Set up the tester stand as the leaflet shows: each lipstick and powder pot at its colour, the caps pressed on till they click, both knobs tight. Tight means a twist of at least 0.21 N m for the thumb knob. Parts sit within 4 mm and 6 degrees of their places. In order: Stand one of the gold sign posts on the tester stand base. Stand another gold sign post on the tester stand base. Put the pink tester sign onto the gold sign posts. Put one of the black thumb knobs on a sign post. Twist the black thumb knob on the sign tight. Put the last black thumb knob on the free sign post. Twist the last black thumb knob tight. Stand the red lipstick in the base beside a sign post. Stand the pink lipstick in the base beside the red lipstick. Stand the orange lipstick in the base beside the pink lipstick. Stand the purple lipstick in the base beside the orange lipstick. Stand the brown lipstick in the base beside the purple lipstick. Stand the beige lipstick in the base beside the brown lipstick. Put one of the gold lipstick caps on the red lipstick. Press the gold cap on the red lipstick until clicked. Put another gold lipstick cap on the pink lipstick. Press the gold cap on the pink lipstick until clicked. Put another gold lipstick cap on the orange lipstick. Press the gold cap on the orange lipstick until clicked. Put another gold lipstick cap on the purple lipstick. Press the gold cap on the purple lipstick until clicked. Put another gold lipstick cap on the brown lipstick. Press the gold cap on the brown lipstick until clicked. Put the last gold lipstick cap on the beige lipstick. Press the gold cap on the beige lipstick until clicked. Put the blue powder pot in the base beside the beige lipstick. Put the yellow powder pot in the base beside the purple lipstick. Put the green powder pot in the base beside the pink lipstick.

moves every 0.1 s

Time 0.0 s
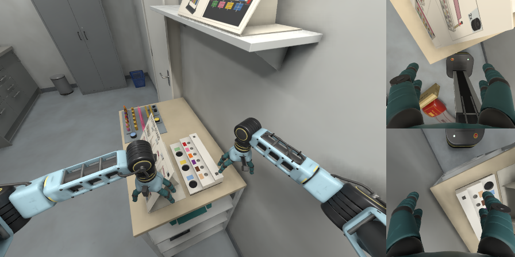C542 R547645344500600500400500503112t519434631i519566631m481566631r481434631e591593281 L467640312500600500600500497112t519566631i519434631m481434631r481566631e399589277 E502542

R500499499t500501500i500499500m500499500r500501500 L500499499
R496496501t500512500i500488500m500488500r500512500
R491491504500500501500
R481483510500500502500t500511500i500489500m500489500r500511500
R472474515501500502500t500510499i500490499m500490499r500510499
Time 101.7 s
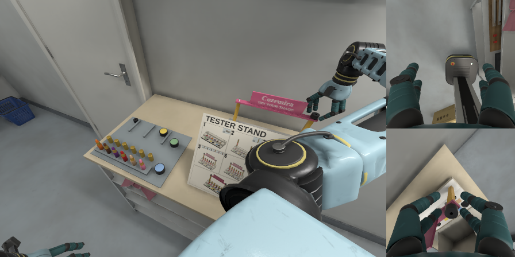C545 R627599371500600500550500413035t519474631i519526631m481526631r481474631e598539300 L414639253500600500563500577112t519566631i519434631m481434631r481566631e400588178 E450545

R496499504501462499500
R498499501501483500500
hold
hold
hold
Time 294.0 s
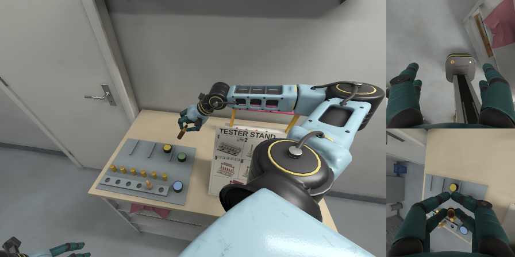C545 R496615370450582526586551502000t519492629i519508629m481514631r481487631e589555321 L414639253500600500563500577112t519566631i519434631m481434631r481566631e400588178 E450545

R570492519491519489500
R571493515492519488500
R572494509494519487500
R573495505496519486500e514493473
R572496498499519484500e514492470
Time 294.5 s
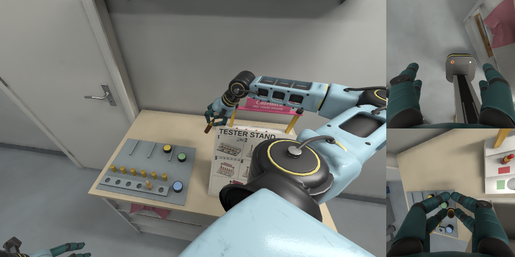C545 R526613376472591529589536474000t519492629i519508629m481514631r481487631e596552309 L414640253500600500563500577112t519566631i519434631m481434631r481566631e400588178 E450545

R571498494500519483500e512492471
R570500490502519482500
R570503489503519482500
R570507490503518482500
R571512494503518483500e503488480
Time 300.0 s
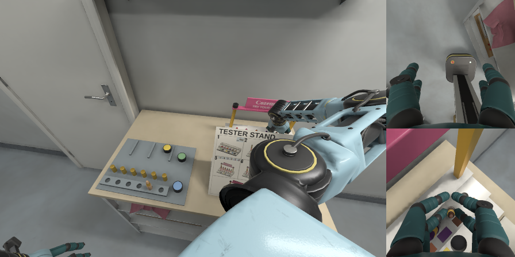C545 R611646388541586529559499419005t519489630i519511629m481514631r481487631e596553310 L414640253500600500563500577112t519566631i519434631m481434631r481566631e400588178 E450545

Rt500487501i500513502m500508500r500491500
Rt500491501m500508501r500491501
Rm500505500r500495500
R500499499m500502500r500498500
hold
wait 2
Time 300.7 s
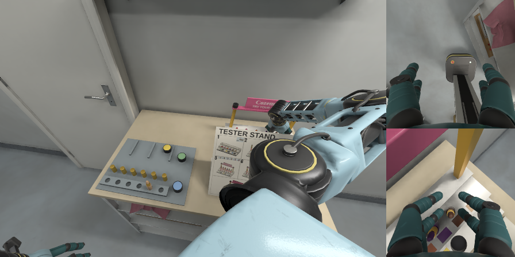C545 R611646388541586529559499419027t519478631i519522631m481522631r481478631e596554310 L414639253500600500563500577112t519566631i519434631m481434631r481566631e400588178 E450545

R496491496
R491482493
R485472488500501499500e508494483
R479469486500503499500e507493484
R470472483499509498500e503495492
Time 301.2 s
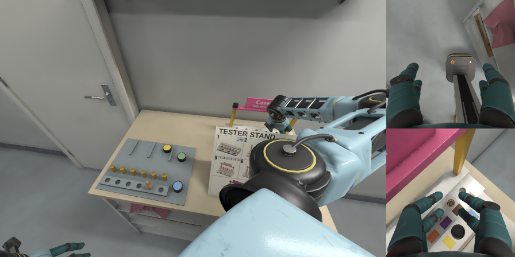C545 R606638385542586529558499418027t519478631i519522631m481522631r481478631e598551306 L414639253500600500563500577112t519566631i519434631m481434631r481566631e400588178 E450545

R462479481498515497500e497497506
R455487480497520495500e492501517
R452493481496523495500e487506527
R450498481495524494500e482510534
R450500481495525494500
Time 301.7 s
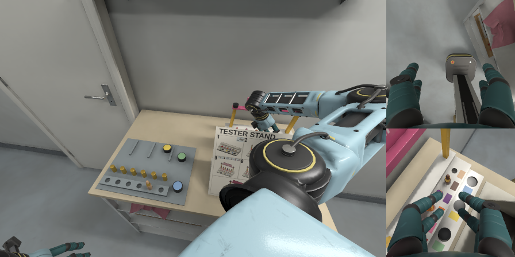C545 R588633377553584511532492406027t519478631i519522631m481522631r481478631e595552311 L414639253500600500563500577112t519566631i519434631m481434631r481566631e400588178 E450545

R449502480496525494500
R448503480496525494500
R447504481496525494500
R446505481496526495500
R445505481496526495500
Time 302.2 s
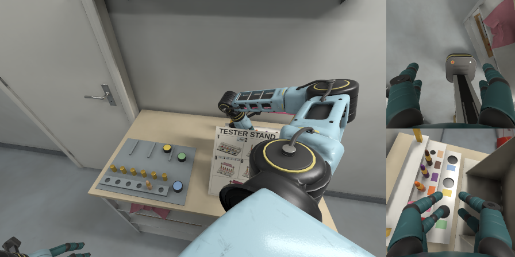C545 R567635369560579487496486401027t519478631i519522631m481522631r481478631e584556326 L414639253500600500563500577112t519566631i519434631m481434631r481566631e400588178 E450545

R445505481496525495500
R444506481496525494500
R444506481497525494500
R443506481497525494500
R443506482497525495500
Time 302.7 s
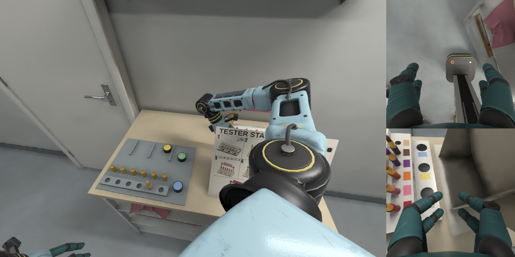C545 R544637361557573462461484409027t519478631i519522631m481522631r481478631e568562338 L414639253500600500563500577112t519566631i519434631m481434631r481566631e400588177 E450545

R443506482497525495500e455511518
R442506482497525495500
R441506483497525495500
R441505483497525495500
R441505483497525495500
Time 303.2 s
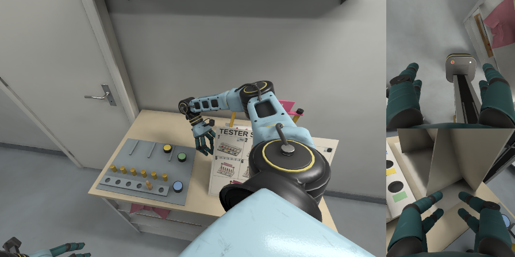C545 R520640354545567441431485430027t519478631i519522631m481522631r481478631e550567344 L414639253500600500563500577112t519566631i519434631m481434631r481566631e400588177 E450545

R440505483497525495500
R439504484498525495500
R439504484498525495500
R439503485498525495500
R439503485497526496500
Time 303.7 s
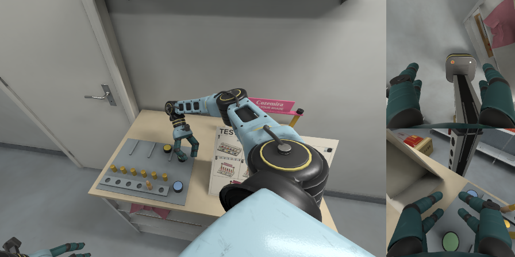C545 R494642348527561425410489458027t519478631i519522631m481522631r481478631e533573344 L414639253500600500563500577112t519566631i519434631m481434631r481566631e400588177 E450545

R440503484497526496500
R441503483497526496500
R443503481497525495500
R446503478497525495500
R449502476498525495500
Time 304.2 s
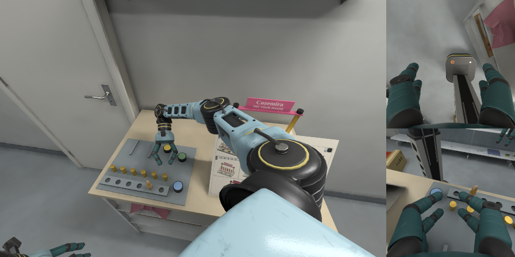C545 R470643340503556417400496493027t519478631i519522631m481522631r481478631e521579341 L414639253500600500563500577112t519566631i519434631m481434631r481566631e401588177 E450545

R455502474498524496500
R465501476499520497500
R475500480499516498500
R486499487499510499500
R494499493
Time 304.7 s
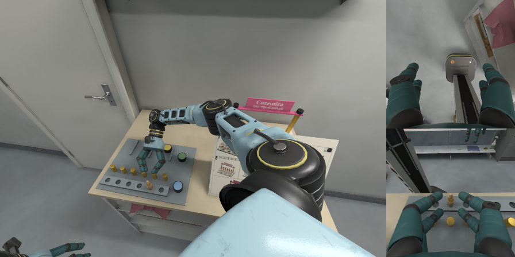C545 R457644332487555417401501516027t519478631i519522631m481522631r481478631e523580341 L414639253500600500563500577112t519566631i519434631m481434631r481566631e400588177 E450545

R499500497500503500500
R500500498
hold
hold
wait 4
R502499500
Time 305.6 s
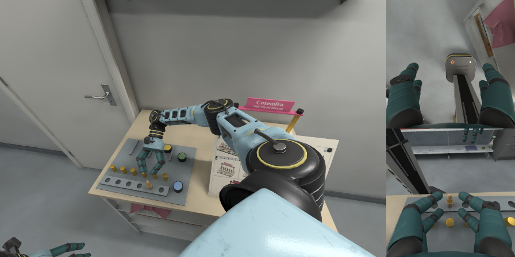C545 R456644332485555418402501518027t519478631i519522631m481522631r481478631e524580341 L414639253500600500563500577112t519566631i519434631m481434631r481566631e401588177 E450545

hold
hold
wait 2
R501498497
R502497494500499501500
R500503485
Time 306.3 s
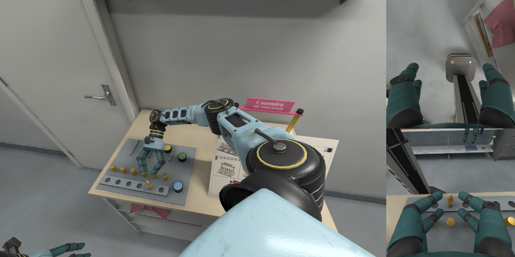C545 R457643331485555418402500518027t519478631i519522631m481522631r481478631e525580341 L414639253500600500563500577112t519566631i519434631m481434631r481566631e401588177 E450545

R498510477
R497515474
R497514477
R498511482
R498508486
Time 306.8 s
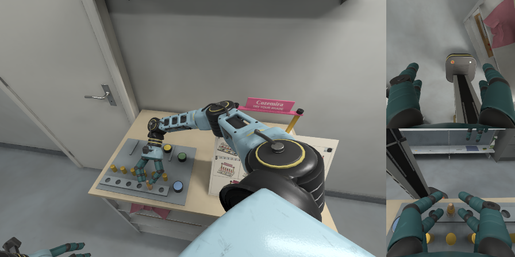C545 R456648323486554417401500517027t519478631i519522631m481522631r481478631e526582340 L414639253500600500563500577112t519566631i519434631m481434631r481566631e401588178 E450545

R499505491
R500502494
hold
hold
hold
R500501498t500506500i500494500m500494500r500505500
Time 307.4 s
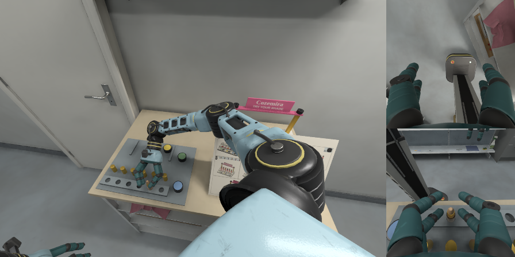C545 R455650321485554417401500517027t519478631i519522631m481522631r481478631e526583340 L414639253500600500563500577112t519566631i519434631m481434631r481566631e401588177 E450545

Rt500503500i500498500m500497500r500502500
R500501497t500505498i500493498m500493498r500507498
Rt500505500i500495500m500495500r500504500
hold
R501500499i500497501m500497501r500503501
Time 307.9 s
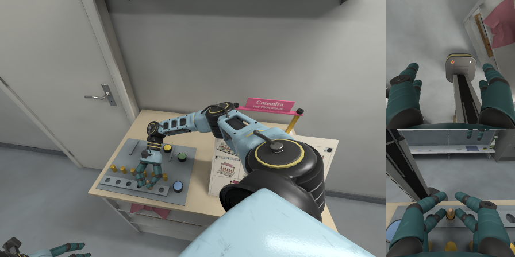C545 R455650320485554417402500517014t519486631i519515631m481515631r481484630e525583340 L414639253500600500563500577112t519566631i519434631m481434631r481566631e401588177 E450545

Rt500504500i500496500m500496500r500503500
Ri500496500m500496500r500504500
Rt500501500i500499500m500499500r500502500
Rt500502499i500496498m500495498r500505498
Rt500503499i500495498m500494497r500506498
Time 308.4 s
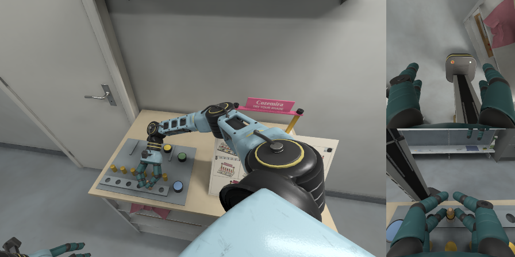C545 R455650320485554417402500517007t519489631i519512631m481514631r481486631e525583340 L414639253500600500563500577112t519566631i519434631m481434631r481566631e401588178 E450545

Rt500504498i500494498m500492497r500507497
Ri500496499r500507498
hold
Rt500501500
hold
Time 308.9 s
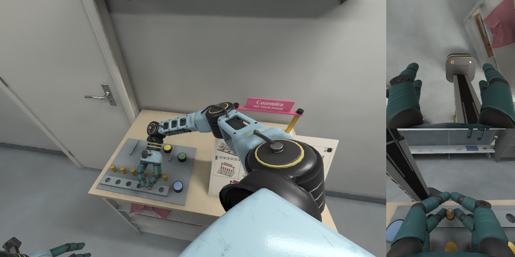C545 R455650320485554417402500517000t519492629i519507629m481513631r481486631e525583340 L414639253500600500563500577112t519566631i519434631m481434631r481566631e401588178 E450545

hold
R501491499
R501482499
R502474500
R504472502501498500500
